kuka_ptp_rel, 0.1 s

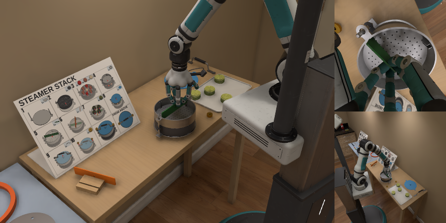R joints -29 20 126 5 33 -79, 419 213 990, -2 4 -100, -25 97 4, 80, tips 0 -119 127, 7 -3 146, 8 9 149, -8 9 149, -7 -4 146. Torso joints 774. Base. Camera -522 874 1763, 68 -44 -58, -55 -83 -2

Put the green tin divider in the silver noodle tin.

PTP_REL {A1 0.05, A2 0.75, A3 -0.04, A4 0.10, A5 -0.72, A6 -0.16}
GRIP(65.3)
